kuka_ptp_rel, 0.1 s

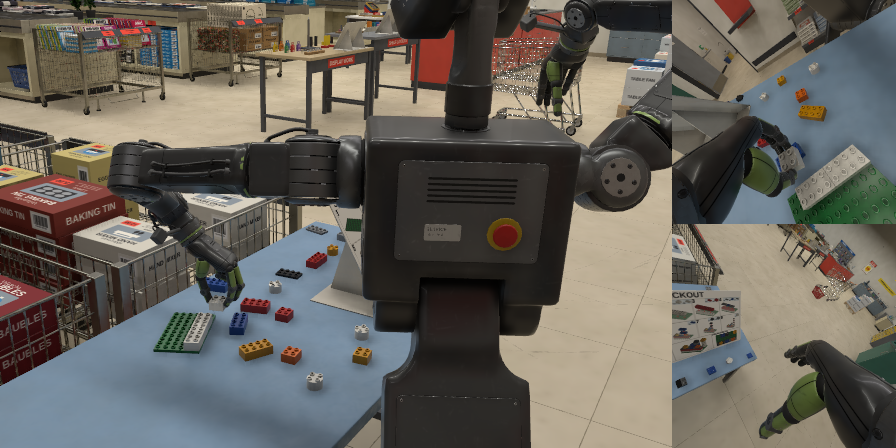R joints -19 137 37 105 110 -59 44, 481 -248 494, 0 0 -100, 100 0 0, 96, tips 15 -12 123, 21 106 124, 4 106 125, -13 107 122, -28 104 102. L joints 71 72 -103 72 133 -71 -116, 371 436 81, 0 -1 -100, 15 99 -1, 26, tips 15 -26 124, 24 -66 125, 7 -67 125, -10 -41 58, -21 -40 52. Torso joints 468. Base. Camera -939 169 748, 94 1 -35, 2 -100 2

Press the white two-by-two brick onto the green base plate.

L: PTP_REL {A1 -0.86, A2 -3.45, A3 0.78, A4 -7.77, A5 1.64, A6 -2.19, A7 -1.68}
L: GRIP(10.7)
